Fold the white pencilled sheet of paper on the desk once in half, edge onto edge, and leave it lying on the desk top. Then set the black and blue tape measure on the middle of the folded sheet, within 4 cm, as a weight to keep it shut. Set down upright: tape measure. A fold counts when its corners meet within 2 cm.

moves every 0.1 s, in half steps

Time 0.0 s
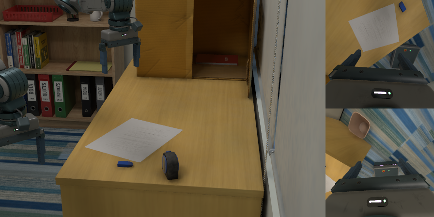C522 R411647519500600500420500440110e338550555 L467619633500600500420500439110e417574709

R493494504 L497496500
R494498502 L497502500
R494510502e500518500 L497514500e499520496
R494528502e498536501 L496530501e499536496
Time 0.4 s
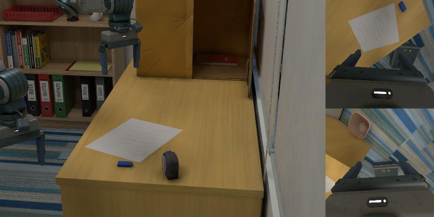C522 R411649519500600500420500440110e338551555 L467621633500600500420500439110e417575708

R494546502e495556504 L497546503e499550496
R494560502e494568505 L498560501e495562494
R494564502e494570505 L498564501e495564494
R494560502e497564503 L497560500e496562493
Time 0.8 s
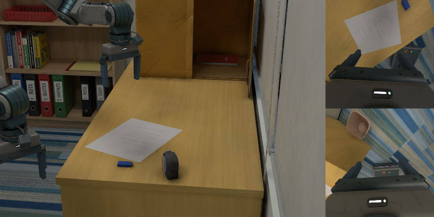C522 R411660519500600500420500440110e338562555 L467632633500600500420500439110e416584708

R496556501e498560501 L496556501e498560494
R496552501e500558500 L496554501e499560496
R496550501e500556500 L498552501e499558496
R496542501e503546497 L498542501e503554497
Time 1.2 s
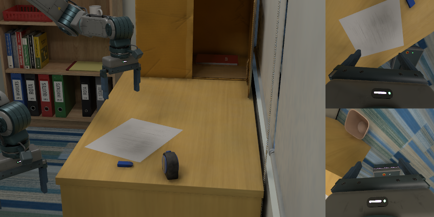C522 R411670519500600500420500440110e337572555 L467642633500600500420500439110e416594708

R496526501e506528495 L498526501e506538498
Re505512496
hold
hold
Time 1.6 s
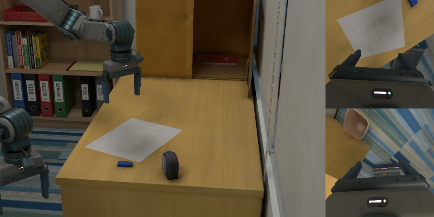C522 R411672519500600500420500440110e338575555 L467644633500600500420500439110e417599709

hold
hold
hold
L509512498500488500500
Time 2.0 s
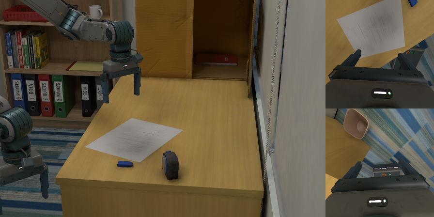C522 R411672519500600500420500440110e338575555 L467644633500600500421500439110e417599709

L522528495500474500500
L535560492500458500500
L542588491499450498500
L538610492499454498500
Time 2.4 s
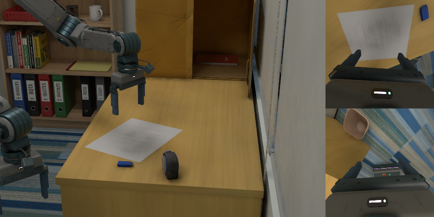C522 R411672519500600500420500440110e338575555 L473656632499600500438499422110e415604703

L532614494500466497500
L519596497502478499500
L509570498
L503538500499494498500
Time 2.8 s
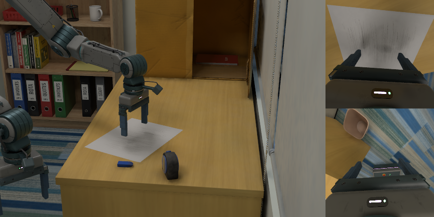C522 R411672519500600500420500440110e338575555 L477672631499600500448500415110e411610694

hold
hold
hold
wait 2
L497496500
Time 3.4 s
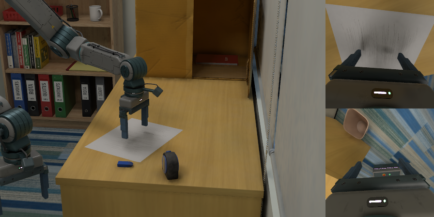C522 R411672519500600500420500440110e338575555 L477673631500600500449500414110e411611694

L496494501
hold
L496494501
hold
hold
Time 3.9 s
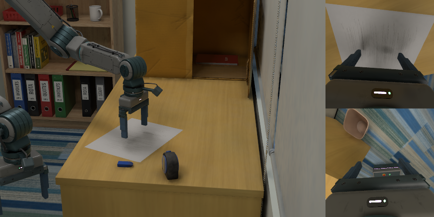C522 R411672519500600500420500440110e338575555 L477673631500600500449500414110e411611694

hold
L497498500
L497502500
L497506500
L497510500
L497510500
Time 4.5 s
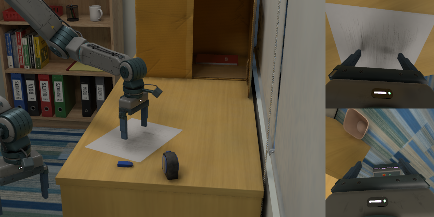C522 R411672519500600500420500440110e338575555 L476674631500600499449500414110e410611693

L497510500
L498508501
L498508501
L497508500
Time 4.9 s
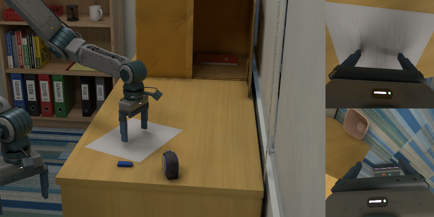C522 R411672519500600500420500440110e338575555 L476677631500600500449500414110e410612693

L497508500
L497508500
L497508500
L497508500
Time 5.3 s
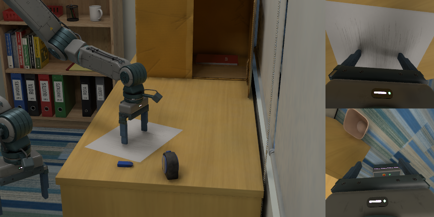C522 R411672519500600500420500440110e338575555 L476679631500600500449500414110e409612692

L497508500
L498508501
L498496501
hold
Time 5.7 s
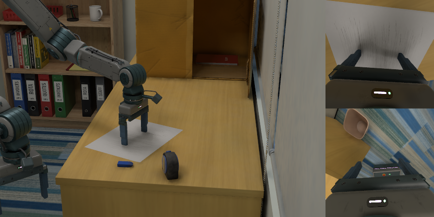C522 R411672519500600500420500440110e338575555 L476679631500600500449500414110e409613691

hold
hold
hold
hold
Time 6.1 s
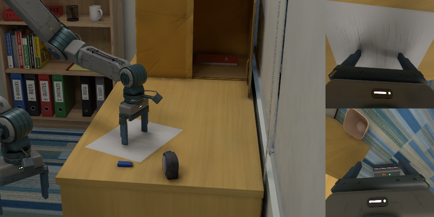C522 R411672519500600500420500440110e338575555 L477679631500600500449500414110e409613691

L497500500
L497502500500500500495
hold
hold
